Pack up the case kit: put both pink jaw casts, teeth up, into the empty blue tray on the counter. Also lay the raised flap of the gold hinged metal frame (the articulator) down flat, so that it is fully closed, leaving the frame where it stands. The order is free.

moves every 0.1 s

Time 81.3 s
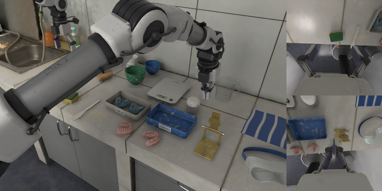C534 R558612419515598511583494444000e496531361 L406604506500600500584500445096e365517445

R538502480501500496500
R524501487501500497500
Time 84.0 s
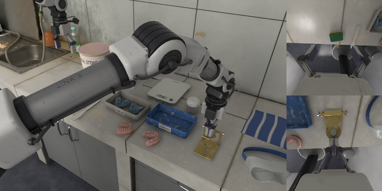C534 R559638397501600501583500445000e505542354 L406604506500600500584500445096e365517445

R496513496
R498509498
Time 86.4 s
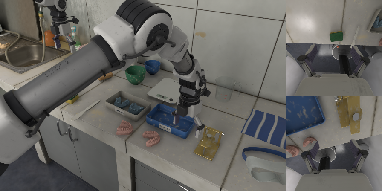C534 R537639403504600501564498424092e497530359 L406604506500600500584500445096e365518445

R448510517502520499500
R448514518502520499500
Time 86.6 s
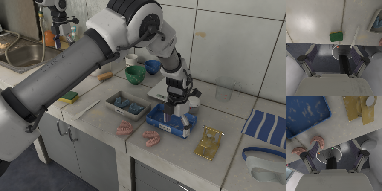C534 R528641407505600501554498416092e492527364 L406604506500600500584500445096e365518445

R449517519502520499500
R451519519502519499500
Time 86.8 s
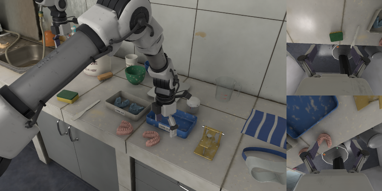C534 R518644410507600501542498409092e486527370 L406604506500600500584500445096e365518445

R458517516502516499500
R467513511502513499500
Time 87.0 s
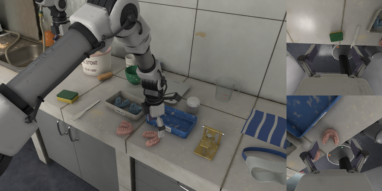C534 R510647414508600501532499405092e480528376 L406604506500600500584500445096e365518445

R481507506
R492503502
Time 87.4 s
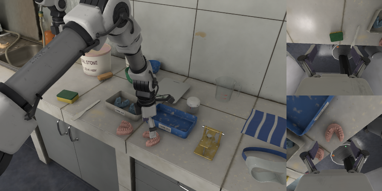C534 R505649415509600502526500403092e477528379 L406604506500600500584500445096e365517445

hold
R499499499
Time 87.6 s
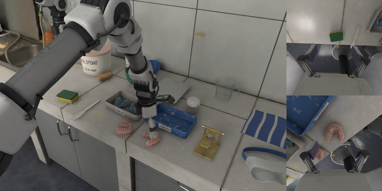C534 R505649415508600502526500403092e477528379 L406604506500600500584500445096e365517445

hold
hold
R500499499
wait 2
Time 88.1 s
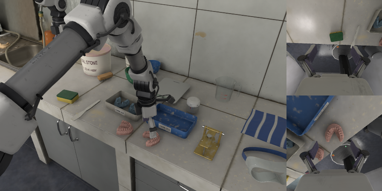C534 R505649415508600502526500403092e477528379 L406604506500600500584500445096e365517445

hold
R499508499
R499517499500500501500
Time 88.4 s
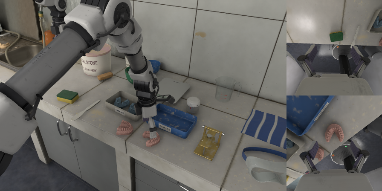C534 R505650415508600502526500403092e477529379 L406604506500600500584500445096e365517445

R500525499
R501527499
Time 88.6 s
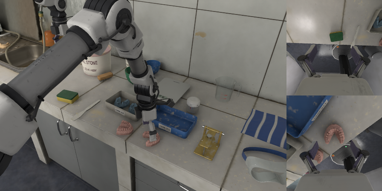C534 R505655415507600502526500403092e478533380 L405604506500600500584500445096e365518445

R501524499
R500518500
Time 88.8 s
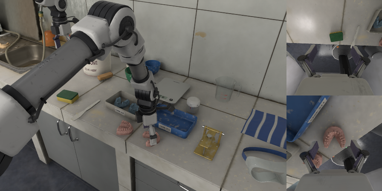C534 R506660415507600502526500403092e479537381 L406604506500600500584500445096e365517445

R500509500
R499503499
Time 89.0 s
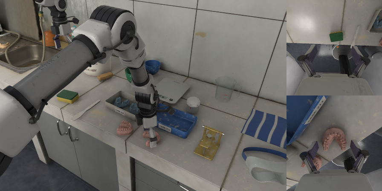C534 R506662415507600502526500403092e480539382 L406604506500600500584500445096e365517445

hold
R499499499501500500470
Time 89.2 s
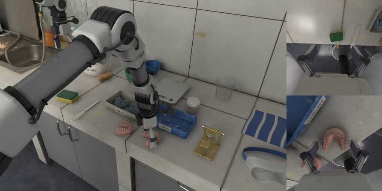C534 R506662415507600502526500403092e480539382 L406604506500600500584500445096e365517445

hold
hold
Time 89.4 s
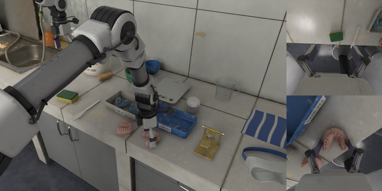C534 R506662415507600502526501403073e480539382 L406604506500600500584500445096e365517445

hold
hold
hold
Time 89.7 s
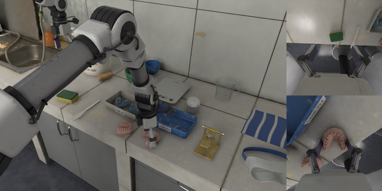C534 R506662415507600503526501403073e480539382 L406604506500600500584500445096e365517445

R500489499
R500477499
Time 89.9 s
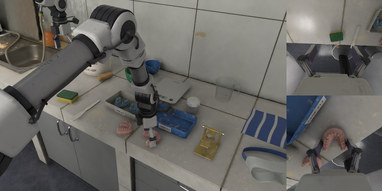C534 R506660416507600503526501403073e480538382 L406604506500600500584500445096e365518445

R501463501
R502459506499501500500
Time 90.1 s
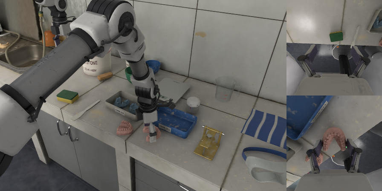C534 R506653416507600503526501403073e479533380 L406604506500600500584500445096e365517445

R509467519499503500500
R516480533500505500500
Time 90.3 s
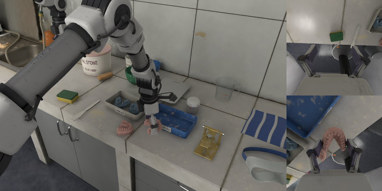C534 R508647420507600502524500403073e478529379 L405604506500600500584500445096e365517445

R523494543500506500500
R525500547501506499500
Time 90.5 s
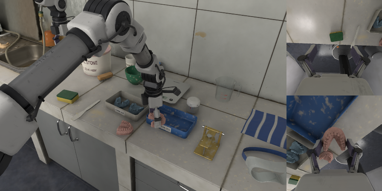C534 R513647428507600501520499402073e477534381 L406604506500600500584500445096e365518445

R525503547501506499500
R523502547502506499500
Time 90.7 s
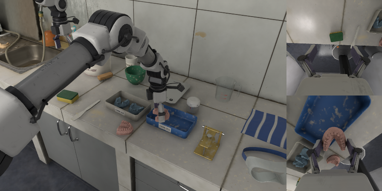C534 R518647438507600501516499401073e478542385 L406604506500600500584500445096e365517445

R518501539501505499500
R513501529
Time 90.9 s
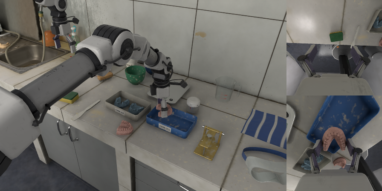C534 R521648445507600500513499401073e478552387 L406604506500600500584500445096e365517445

R507501515501502499500
R503500505
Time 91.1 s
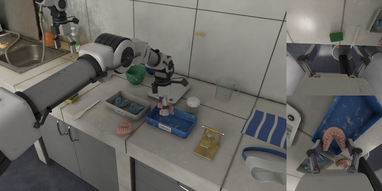C534 R522648448507600501512500401073e478558388 L406604506500600500584500445096e365517445

hold
hold
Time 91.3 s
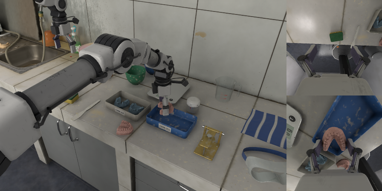C534 R522648448508600501511500401073e478558388 L406604506500600500584500445096e365517445

hold
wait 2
R499499498
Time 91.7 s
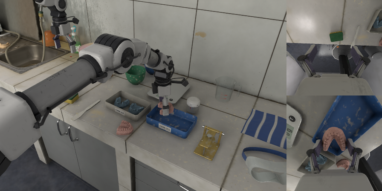C534 R523648448508600501511500401073e478558388 L406604506500600500584500445096e365517445

hold
R499499498
hold
R499499498
hold
R499503498
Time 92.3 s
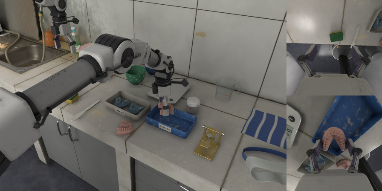C534 R523648448508600501511500401073e478558388 L406604506500600500584500445096e365517445

R500512498501499500500
R499521498
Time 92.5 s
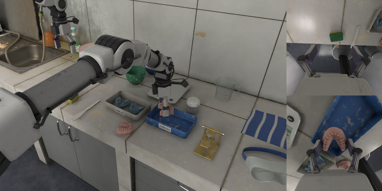C534 R523650448508600501512500401073e478560388 L405604506500600500584500445096e365517445

R499527498
R499526498500499499500
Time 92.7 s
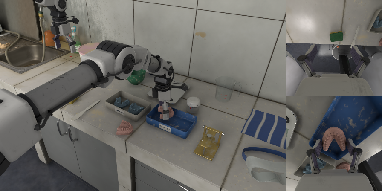C534 R523654448508600502512501401073e479564388 L406604506500600500584500445096e365517445

R499521498
R499513499
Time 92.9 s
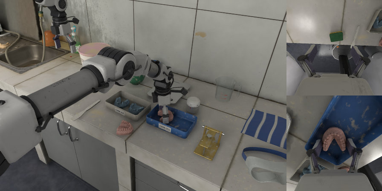C534 R523659448508600502513501401073e479568389 L406604506500600500584500445096e365517445

R499506499
R499502499500500500514
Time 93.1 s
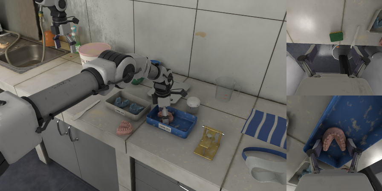C534 R523661448508600502513501401073e479570389 L406604506500600500584500445096e365517445

R499501499500500500507
hold
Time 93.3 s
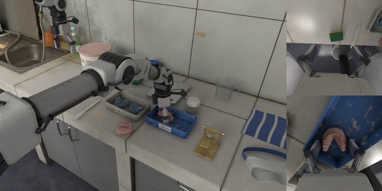C534 R523662448508600501513500401080e479571389 L405604506500600500584500445096e365517445

hold
hold
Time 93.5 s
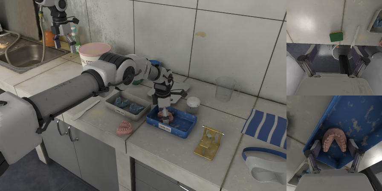C534 R523662448508600501513500401080e479571389 L406604506500600500584500445096e365517445

hold
hold
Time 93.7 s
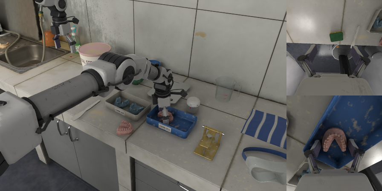C534 R523662448508600502513500401080e479571389 L406604506500600500584500445096e365517445

hold
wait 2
R498498497
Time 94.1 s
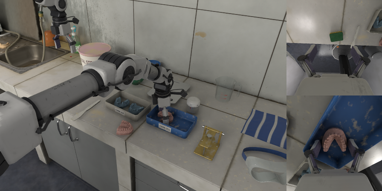C534 R523662448508600502513500401080e479571389 L406604506500600500584500445096e365517445

hold
hold
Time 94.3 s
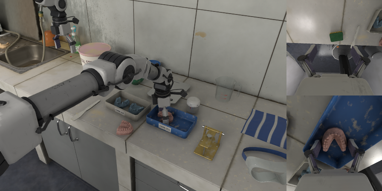C534 R523662448508600502513501401080e479570389 L406604506500600500584500445096e365517445

hold
R499485498
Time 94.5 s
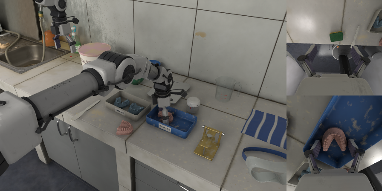C534 R523662448508600502513500401080e479570389 L406604506500600500584500445096e365517445

R497471497500501500500
R489458494500503500500
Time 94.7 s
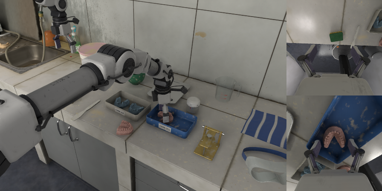C534 R523656447508600502512501401080e479565389 L406604506500600500584500445096e365517445

R475459490500506500512
R459471486500511499500
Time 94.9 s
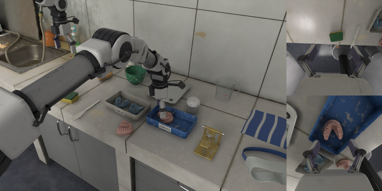C534 R519650446509600502509501400084e477554388 L406604506500600500584500445096e365517445

R445487482499514499500
R437500479499516499500
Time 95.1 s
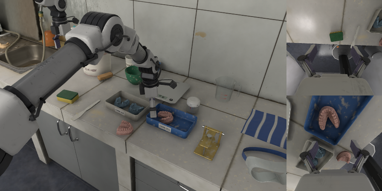C534 R507647442510599501498501400092e472544389 L405604506500600500584500445096e365517445

R435505479499517500500
R436507479499517500500
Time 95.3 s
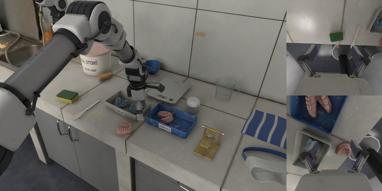C534 R495648439511599500487501401092e464537391 L405604506500600500584500445096e365518445

R438507480499516500500
R446504482499514499500
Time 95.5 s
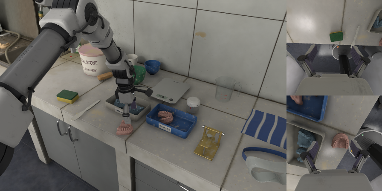C534 R486649436511599498480501402092e456533393 L406604506500600500584500445096e365518445

R458500485499511500500
R476499491500507500500
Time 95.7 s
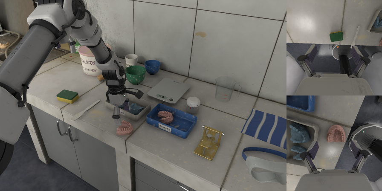C534 R477649433513599497471501404092e448531394 L405604506500600500584500445096e365518445

R489500495
R498500498500501501500
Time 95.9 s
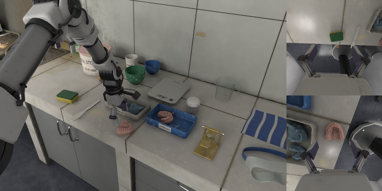C534 R475649432513599497469501405092e445530395 L405604506500600500584500445096e365518445

hold
hold
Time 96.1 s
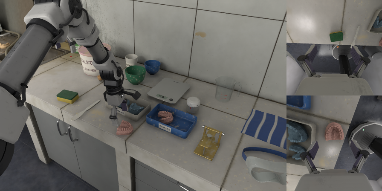C534 R476649432512599497469501405092e446530395 L406604506500600500584500445096e365518445

R500508498500499501500
R502517496
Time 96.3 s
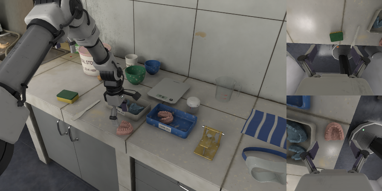C534 R475651432511599497470500405092e446531395 L405604506500600500584500445096e365517445

R503525495500498501500
R504527496
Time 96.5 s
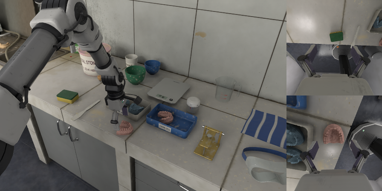C534 R476656431511599497471500404092e448534396 L405604506500600500584500445096e365518445

R504525498
R504521499
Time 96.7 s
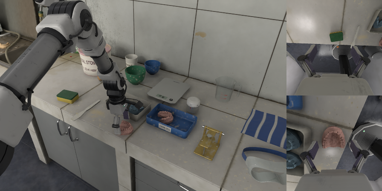C534 R477661431511599497471500404092e451538396 L405604506500600500584500445096e365518445

R502512499
hold
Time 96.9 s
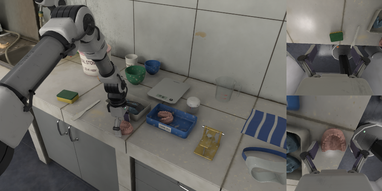C534 R478663431511599497471500404092e452541397 L405604506500600500584500445096e365517445

hold
R499499499500500499472
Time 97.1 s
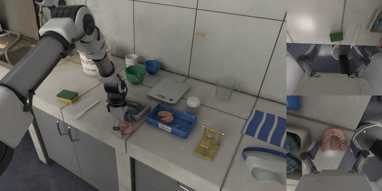C534 R478663431511599497471500404092e452541397 L405604506500600500584500445096e365517445

hold
hold
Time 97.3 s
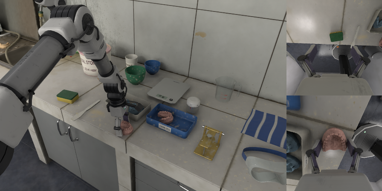C534 R477663431512599497471500404075e451541397 L405604506500600500584500445096e365517445

hold
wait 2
R500487500
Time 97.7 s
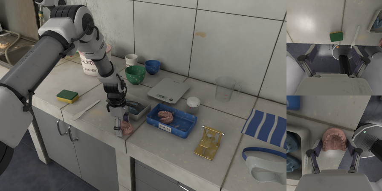C534 R477663431512599497471500404074e451541397 L405604506500600500584500445096e365518445

R501474501
R505459502500499500500
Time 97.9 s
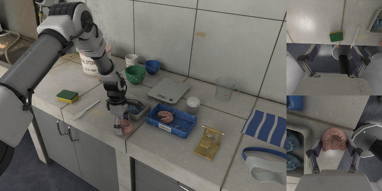C534 R478661431512599497471500404074e450538396 L406604506500600500584500445096e365518445

R511455501500498501500
R527466502500495501500
